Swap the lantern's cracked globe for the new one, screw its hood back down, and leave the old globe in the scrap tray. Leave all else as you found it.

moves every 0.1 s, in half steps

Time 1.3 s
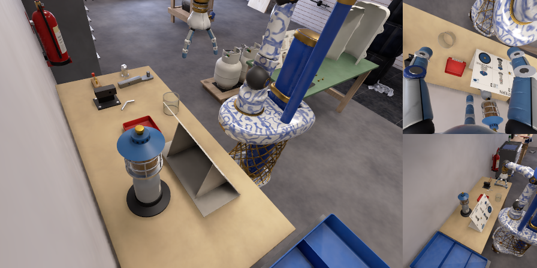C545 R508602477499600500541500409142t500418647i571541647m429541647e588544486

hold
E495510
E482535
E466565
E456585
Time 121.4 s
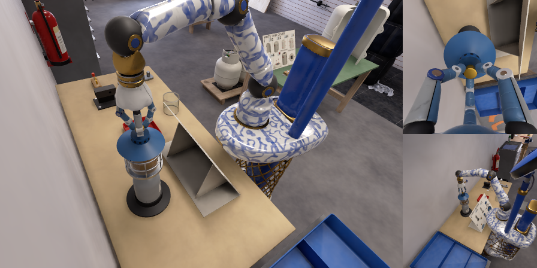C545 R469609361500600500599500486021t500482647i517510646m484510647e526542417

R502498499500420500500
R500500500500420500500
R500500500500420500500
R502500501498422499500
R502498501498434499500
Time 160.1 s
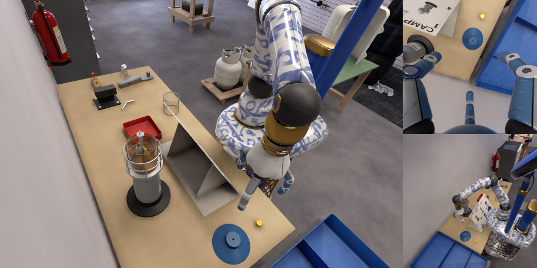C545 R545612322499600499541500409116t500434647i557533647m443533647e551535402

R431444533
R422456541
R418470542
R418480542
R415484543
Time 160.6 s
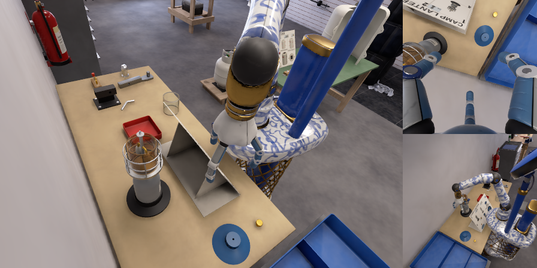C545 R525601332500600499541500409116t500434647i557533647m443533647e550533409

R412484546
R412486546
R413488544
R414486542
R415486545
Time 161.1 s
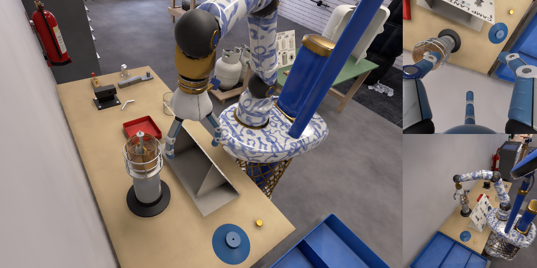C545 R502597344500600500541500409116t500434647i557533647m443533647e544534413

R417486545
R417484544
R418486542
R422488541
R430498537
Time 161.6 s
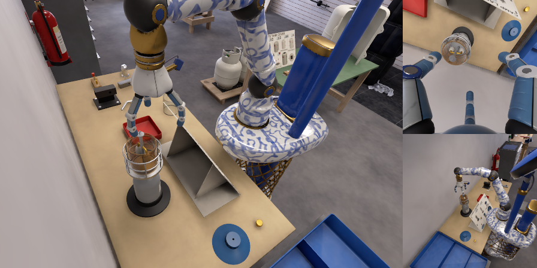C545 R479593356500600500541500409116t500434647i557533647m443533647e535538415

R442512530
R459530522
R475540514e485506510
R490540508e491504510
R497534503e496500507
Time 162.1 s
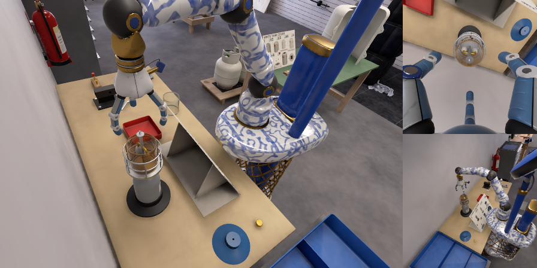C545 R470600361500600500541500409116t500434647i557533647m443533647e529541416

R500524500
R500514500
R500510500
R500510500
R500512500
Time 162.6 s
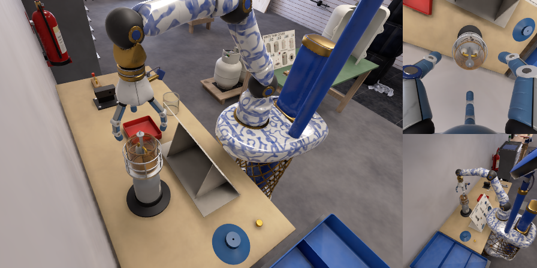C545 R469606361499600500541500409116t500434647i557533647m443533647e529541416

R499512502
R499510502
R500510500
R501512498
R501512498
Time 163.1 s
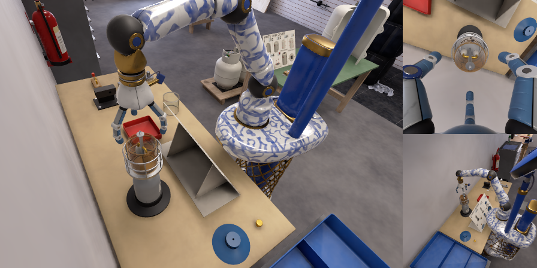C545 R469609361499600500541500409116t500434647i557533647m443533647e528541417

R500510500
R500508500
R500506500
hold
hold
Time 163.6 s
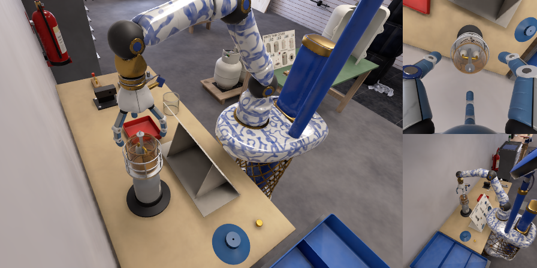C545 R469611361499600500541500409116t500434647i557533647m443533647e528541417

hold
R500508500t500506500i497498500m504498500
R500516500
R500522500i496498500
R500526500t500499500i499499500m501499500
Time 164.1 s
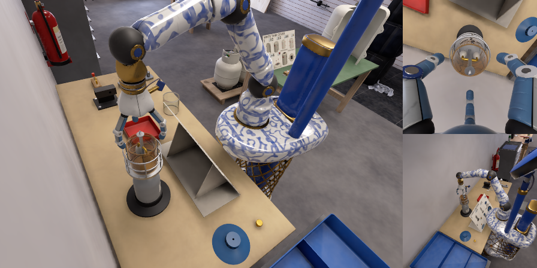C545 R469615361499600500541500409107t500439647i554531647m446531647e528541417

R500532500t500504500i492495500m508495500
R500534500t500501500i498499500m502499500
R499534502500502500500t500504500i493496500m507496500
R499532502t500499500i502501500m498501500
R500528500
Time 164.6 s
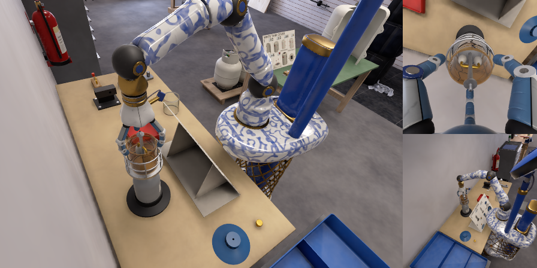C545 R469624361500600500540500408099t500441647i549528647m451528647e526543416

R500522500
R500516500
R501512502
R501510502
R499508502
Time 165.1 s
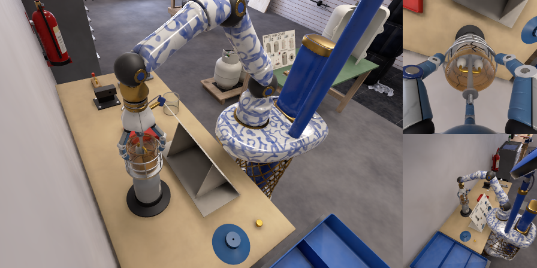C545 R469628361499600500540500408103t500440647i551530647m449530647e525543416

hold
hold
hold
Rt500506500i496498500m504498500
hold
Ri496498500
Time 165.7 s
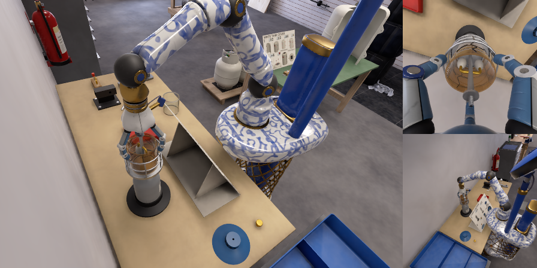C545 R469628361499600500540500408095t500445647i548528647m452528647e525543416

Ri496498500m504498500
Ri496498500m504498500
Rt500501500i496498500m504498500
Rt500502500i501500500m499500500
Rt500503500i501500500
Rt500503500
Rt500504500
Rt500501500i497499500m503499500
Rt500506499i490495499m510495499
Rt500511498i484491498m516491498
Rt500512498i483490498m516490498
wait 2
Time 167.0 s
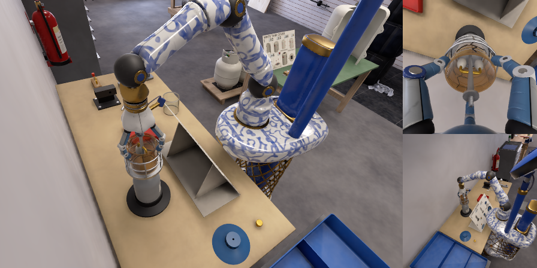C545 R469628361499600500540500408087t500450646i545526646m455526646e525543416

R500496500
R500492500i485490498m516492498
R501488498
R501488498
R500488500
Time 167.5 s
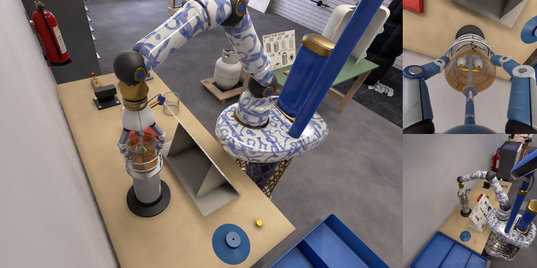C545 R469626361499600500540500408086t500450646i545526647m455526646e525543416

R500486500
R502484501
R502486501
R500490500
hold
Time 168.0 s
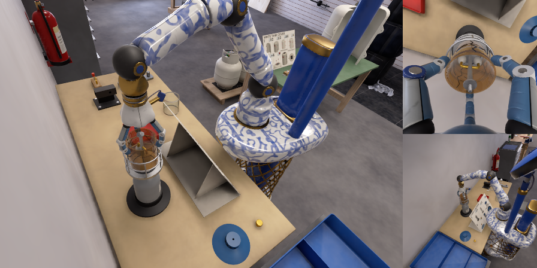C545 R469623361499600500540500408086t500450646i545526647m455526646e526543416

R500498500
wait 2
R499492502m515491498
R499484502
R500478500
R502476501
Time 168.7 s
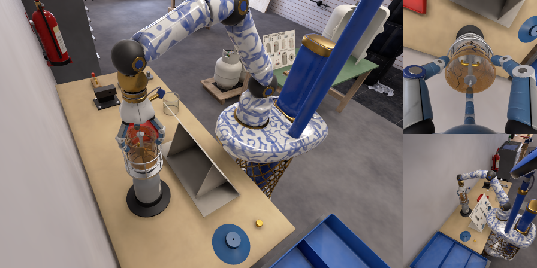C545 R469620361499600500540500408086t500450646i545526647m455525646e527542416

R502472501
R499470502
R498470499
R500468500
R500462500
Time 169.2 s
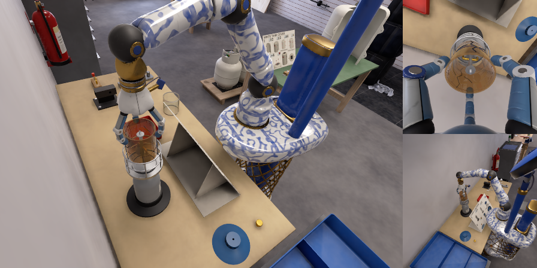C545 R469612361499600500540500408086t500450646i545526647m455525646e528541417

R500458500
R501456498
R501456498
R500452500
R499450502
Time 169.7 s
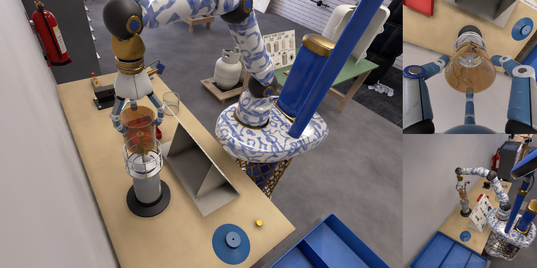C545 R469600361499600500540500408086t500450646i545526647m455525646e529541416

R500446500
R501444498
R502444499
R501444504t500512499i486490498m514491498
R496452524
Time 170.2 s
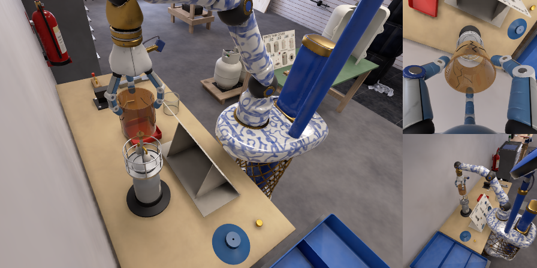C545 R469585362499600500540500408086t500450646i545525647m455525646e529541414

R488466542
R484482558
R484496566
R483504568
R481506567
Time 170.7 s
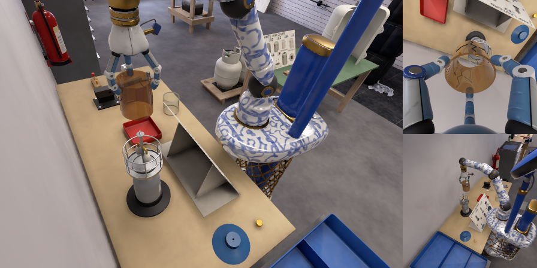C545 R465583378499600500540500408086t500450647i545525647m455525646e531539421

R479506567
R479506567
R479506567
R482504566
R482504566
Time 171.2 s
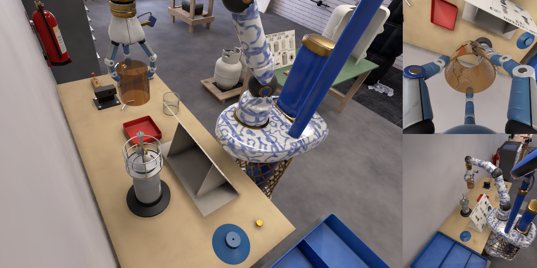C545 R459585396500600500540500408086t500450647i545525647m455525646e532537428

R482504566
R480506565
R480506563
R480504563
R482504566
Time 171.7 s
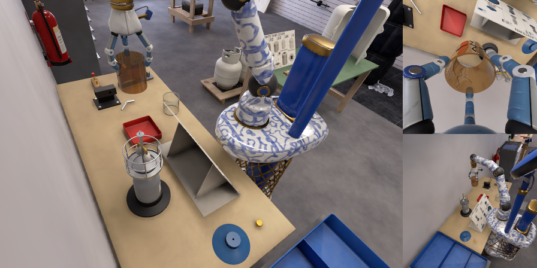C545 R454586413500600500540500408086t500450647i545525647m455525646e531537434

R484506566
R484506566
R482508566
R479512567
R480518565
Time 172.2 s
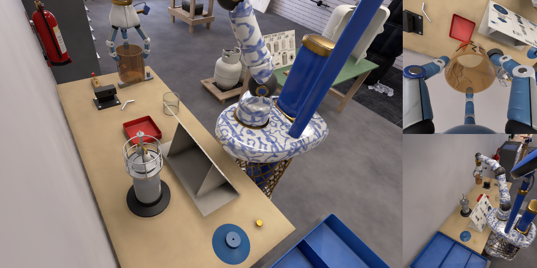C545 R449589431500600500540500408086t500450647i545525647m455525646e529539439

R482524564
R486530558
R488538553
R488548544
R487554538
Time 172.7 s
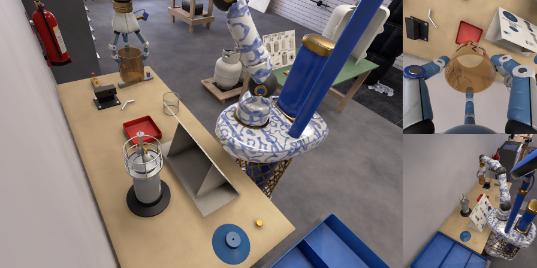C545 R445600445500600500540500408086t500450647i545525647m455525646e526541445

R492558529e494510521
R496562524
R498564516
R498564508
R499566502i486489498m514490499
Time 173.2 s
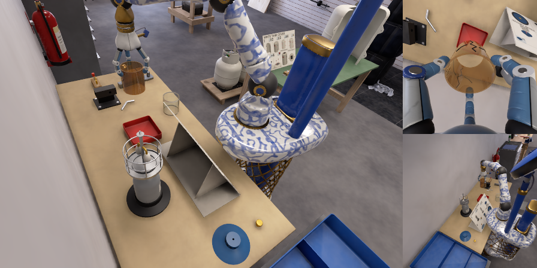C545 R444618450500600500540500408086t500450647i545525647m455525646e524544449

R499566502
R499564502
R501564502
R501562502
R500560500
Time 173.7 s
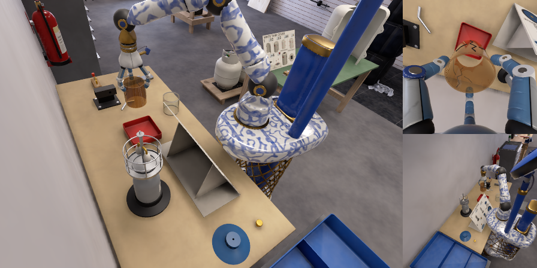C545 R444635451500600500540500408086t500449647i546524647m455525647e521547451

R499556498500498500500
R501550498
R502546499
R502544499
R500542500
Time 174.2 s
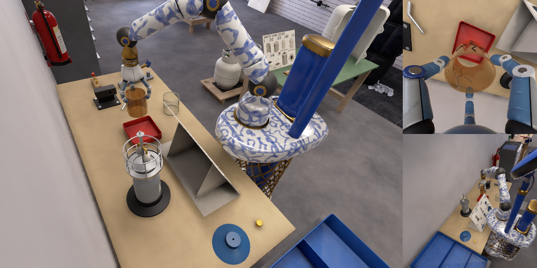C545 R444649450500600500541500409086t500449647i546524647m455525647e517551452

R500540500
R500534500
R501532498
R501530498
R500526500i485491498m513490498
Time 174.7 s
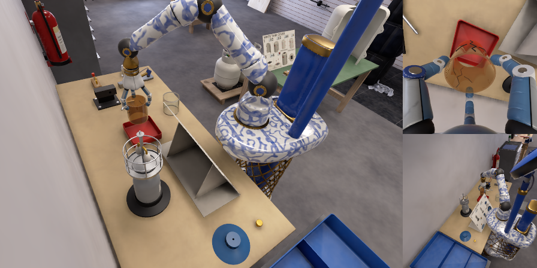C545 R444659450500600500541500409086t500449647i546524647m455525647e514554453

R502524501
R499520502
R499516502
R499514502
R502514501
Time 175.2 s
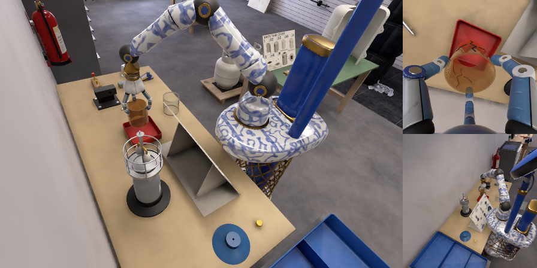C545 R444664450500600500541500409086t500449647i545525646m455524647e512557453

R500512500
R500512500
R500512500
R500512500
R498510499
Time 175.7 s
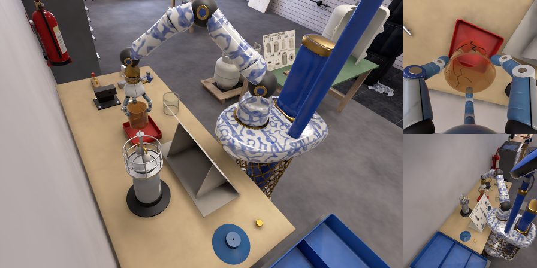C545 R443668450500600500541500409086t500449647i545525646m455524647e510558453

R498506499
hold
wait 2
R502506499
R505514497
R507520496
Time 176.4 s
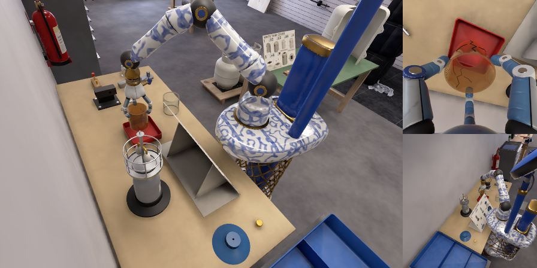C545 R444670450500600500541500409086t500449647i545525646m455524647e509560453

R508524494
R506528493
R506528493501500502500
R506526493
R505520495
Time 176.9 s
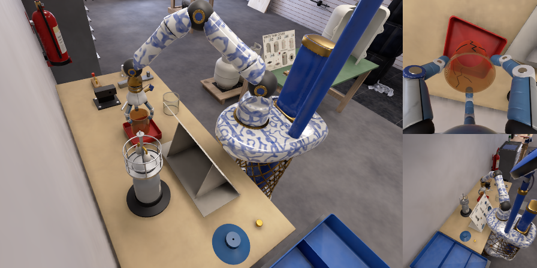C545 R445678448499600500541501409086t500449647i545525646m455524647e507562453

R502514499
R502510499
R503508497
R503506497
R502504499i486489498m512491498
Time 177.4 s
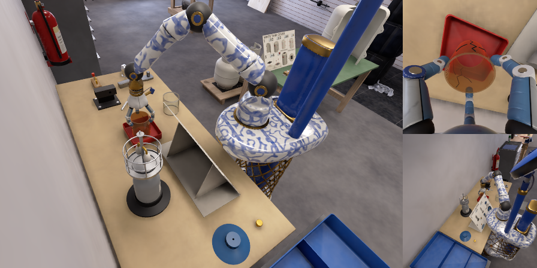C545 R446681448499600501541501409086t500449647i545525646m455524647e506563452

hold
hold
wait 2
R500502500
R500504500
R500504500
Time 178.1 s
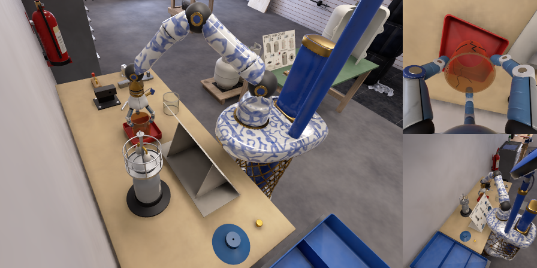C545 R446682448499600500541501409086t500449647i546524646m455524647e506564452

R500502500
R500504500
R500504500
R500504500
R500504500498500499500
